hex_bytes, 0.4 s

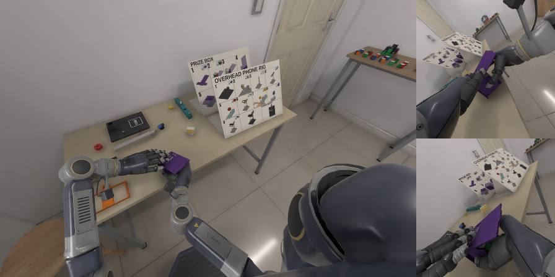R -156 561 339, -71 31 63, 66 0 75, 62, tips 15 12 124, 24 89 125, 7 89 125, -10 41 61, -22 40 55. L -236 560 295, 15 98 12, -76 19 -62, 29, tips 55 -104 74, 27 -142 99, 4 -153 102, -18 -145 97, -40 -123 85. Base. Camera 603, 0 75 66, 100 0 0

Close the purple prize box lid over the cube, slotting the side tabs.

8008008008008008005D080080080080080080080080080080080080080080080080180B828800800800AFE80080080080C7D07BC800800800800800800800800800800800800
